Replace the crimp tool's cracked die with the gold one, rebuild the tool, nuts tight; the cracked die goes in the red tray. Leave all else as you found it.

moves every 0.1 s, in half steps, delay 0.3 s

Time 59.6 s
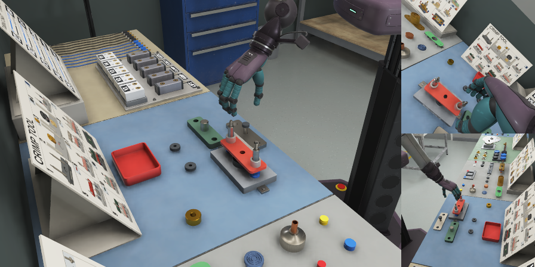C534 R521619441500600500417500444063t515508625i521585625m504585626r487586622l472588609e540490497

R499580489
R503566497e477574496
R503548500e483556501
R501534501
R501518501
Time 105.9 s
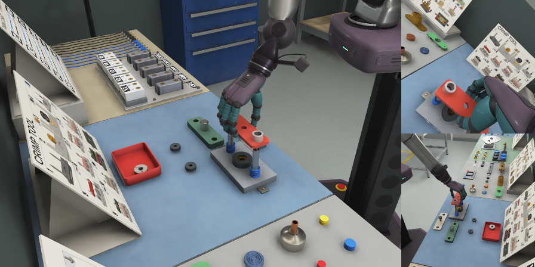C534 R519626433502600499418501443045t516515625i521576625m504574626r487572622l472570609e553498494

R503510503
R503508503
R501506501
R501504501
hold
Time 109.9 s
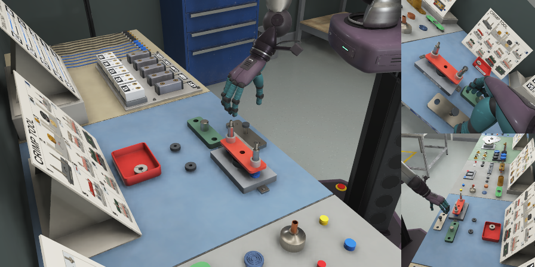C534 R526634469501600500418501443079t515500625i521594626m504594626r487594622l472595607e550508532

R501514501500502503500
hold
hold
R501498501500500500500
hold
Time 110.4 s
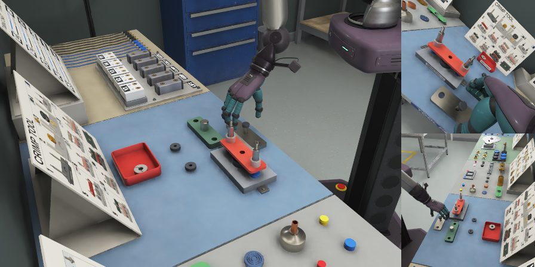C534 R526643470500600500418500443079t515500625i521594626m504594626r487594622l472595607e546516534

hold
hold
R501514501t500504500i500496500m500496500r500496500l500496502
R503532500
R503548500500498500500t500504500i500496500m500495500r500496500l500496501
R503552500t500504500i500496500m500495500r500496500l500493501
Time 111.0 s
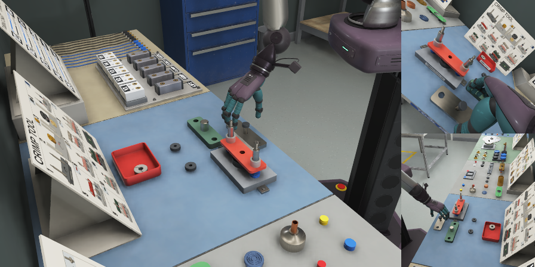C534 R526643470500600500418500443079t515500625i521593626m504594626r487594622l472595607e546516534

R501544501t500504500i500496500m500495500r500496500
R501534501t500504500i500496500m500495500r500496500l500494500
R501520501t500504500i500496500m500495500r500495500l500496500
Rt500504500i500496500m500495500r500495500l500496500
Rt500504500i500495500m500495500r500495500l500495500
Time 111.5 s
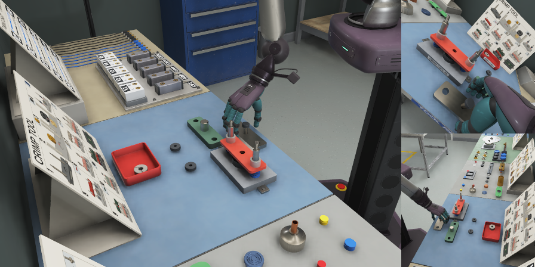C534 R526652470500600500418500443065t515507625i521586626m504586626r487587622l472585609e541526535

R503500500t500504500i500495500m500494500r500495500
Rt500504500i500495500m500494500r500495500l500496500
Rt500504500i500495500m500494500r500495500l500495500
Rt500504500i499500500m500499500r500495500l500495500
Rt499500500i500501500r500494500l500495500
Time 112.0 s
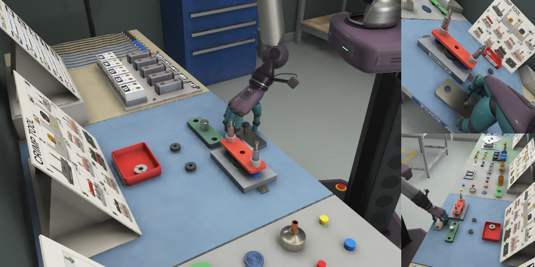C534 R526654470500600500418500443053t515512625i521580626m504579626r487580622l472578609e540528535

Rt500510499i500494499m500496499l501500500
Rt501521496i500487498m500493498r500497499
Rt502529493i499484497m501490497r501495499
hold
Rt502529493i500483497m501489498l499498500
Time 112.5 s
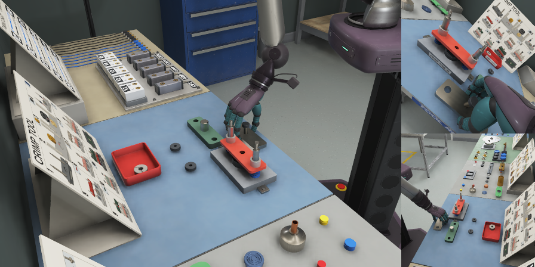C534 R526654470500600500418500443045t515517624i521577625m504576625r488574622l473573609e540528535

R501496501r500495499
R501486501
R503474500
R500452500e523452499
R499430499e534428495
R500404497
R500388492
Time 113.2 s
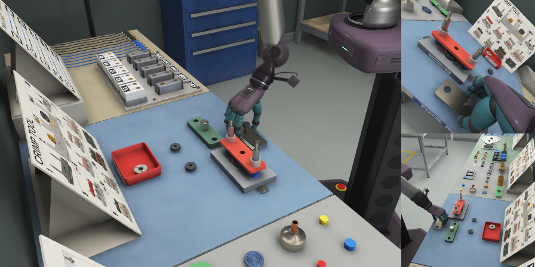C534 R526652470500600500418500443045t516516625i521577625m504575626r487573622l472571609e540526535

R499378477
R495380461
R493392437
R487410416500502500500
R485438397
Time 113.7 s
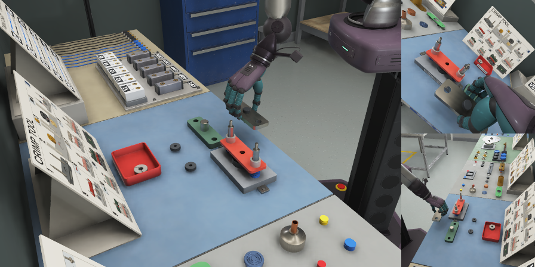C534 R526630467500600500418500443044t516516625i521576625m504575626r487573622l472571609e554501528

R482464389e513476387
R482484392
R485496403
R489504420
R493510437
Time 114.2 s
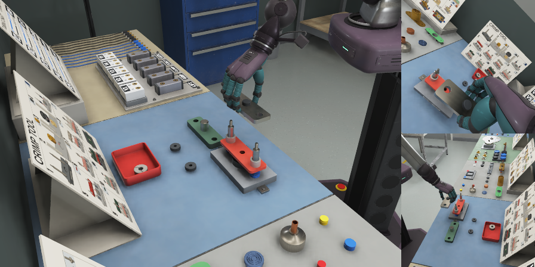C534 R522618447500600500418500443044t516516625i521576625m504575626r487573622l472571609e561490505

R494512456499502501500
R496514475
R499508489
hold
hold
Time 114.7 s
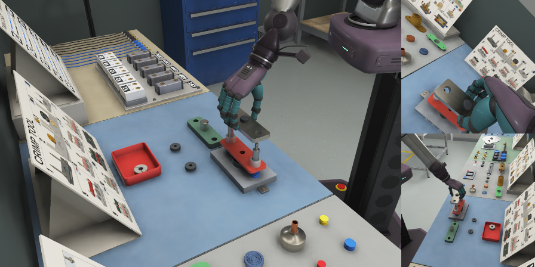C534 R520621434500600500417500444044t516516625i521576625m504575626r487573622l472571609e558493494

hold
hold
R500504503
R497512503499498499500
R497520503
R500520503
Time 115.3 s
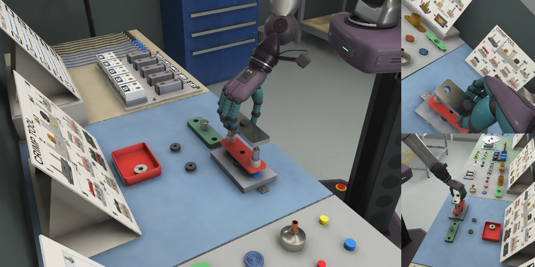C534 R520622433500600500417500444044t516516625i521576625m504575626r487573622l472571609e556495493

R503518503
R503512503
R503508503
R500506503
R503506503
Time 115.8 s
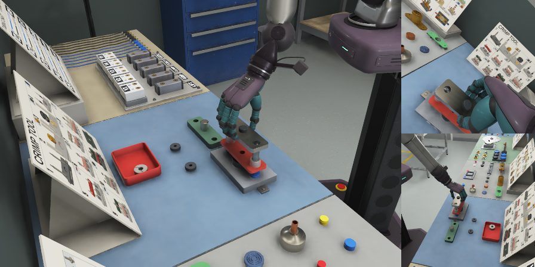C534 R519627433501600499418500443044t516516625i521576625m504575626r487573622l472571609e552499494

R501504501
hold
R501496501
hold
hold
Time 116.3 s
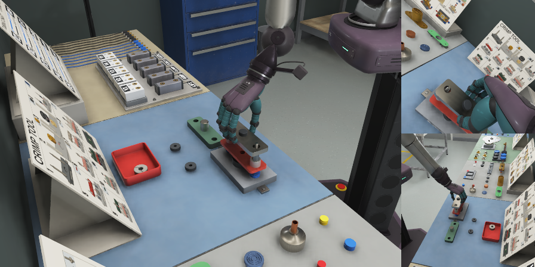C534 R519630433501600499418500443044t516516625i521576625m504575626r487573622l472571609e550501494

R503510503
R503524503
R503532503e469540507
R500528503e471538509
R501516501e481526507
Rt500530492m500490497r501495499e492512500
hold
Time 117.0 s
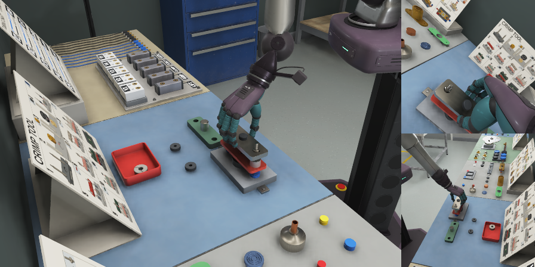C534 R520633433501600499418500443044t516516625i521576625m504575626r487573622l472571609e547505494

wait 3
R501498501t500515498i499492499m500495499r500498500
R500496503t500499500i500499500m500499500r500499500
R500486506t500498500i500502500m500502500r500502500l500502500
R499474510t500497500i500504500m500504500r500505500l500505500
R489464527t500492500i500511500m500511500r500513500l500515500
R476464548t499484499i500517499m500518499r500519500l500520498
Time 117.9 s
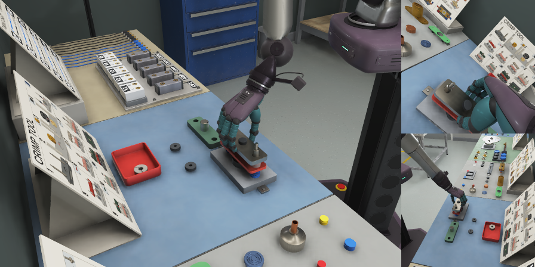C534 R519636433500600499418500443047t516514625i521577626m504575626r488573622l472571609e545507495

R457476577t499488499i500512499m500514499l501515498
R448494599i500505500
R439512615t500499500l500503499
R437526621l500502499
R438534616501500501500
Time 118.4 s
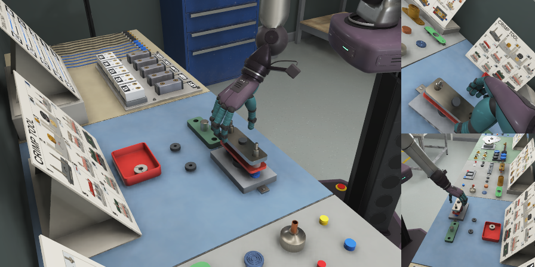C534 R515630441500600499418500443079t515500624i521594625m504593625r488593622l472593608e548502504

R443538608
R451538590
R460536574
R474534552
R483530533
